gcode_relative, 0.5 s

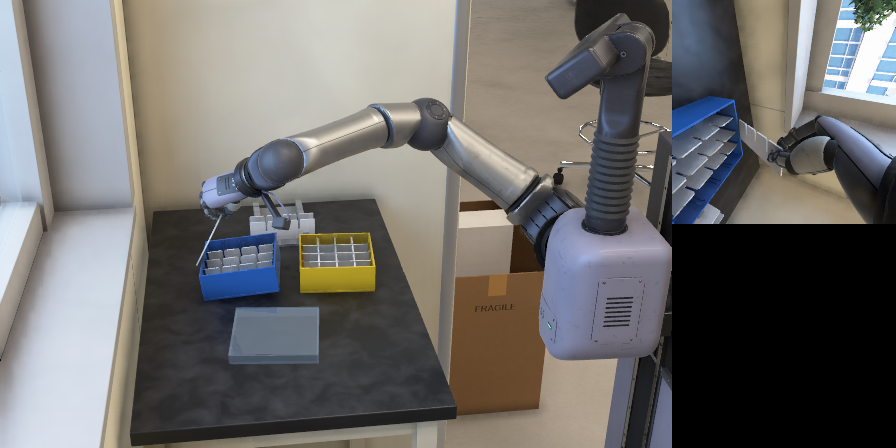R 642 -207 150, 3 -69 -72, 100 4 1, 0, tips 16 36 104, 18 47 105, 3 41 103, -8 37 46. Base. Camera 559 1257 845, -7 -89 -44, -100 8 0

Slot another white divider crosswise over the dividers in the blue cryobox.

G91 G1 X0.3 Y0.0 Z5.0 A0.0 B0.0 C0.0 S0.1
M100 (thumb) -1.1 -0.1 -0.8
